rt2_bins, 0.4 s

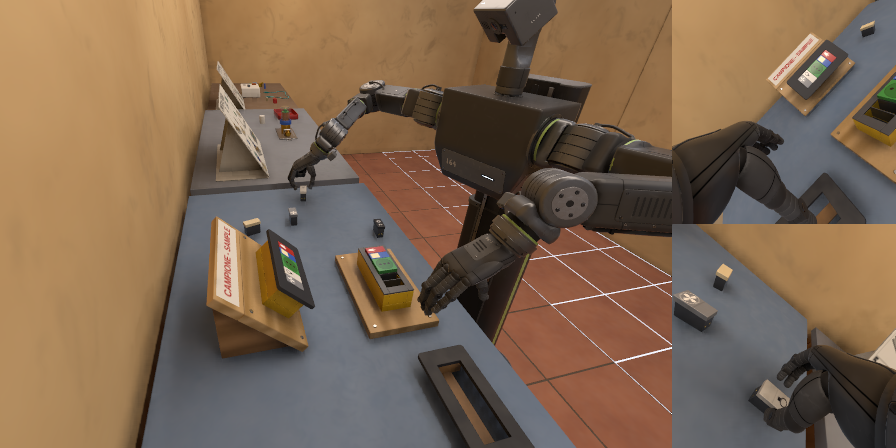R 385 -425 48, -1 0 -100, 87 -49 0, 35, tips 13 16 104, 20 64 105, 5 63 105, -8 33 55, -18 33 50. L 500 280 172, 0 0 -100, -91 41 0, 81, tips 13 10 103, 18 -89 104, 3 -90 105, -11 -90 102, -24 -88 86. Base. Camera 888 514 539, -49 -71 -51, -84 54 4

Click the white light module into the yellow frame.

0 128 128 125 128 128 128 145 128 128 128 128 128 128 128 128 128 128 128 128 128 128 128 128 128 128 128 128 128 0 128 128 128 128 128 128 128 128 128 128 128 128 128 128 128 128 128 128
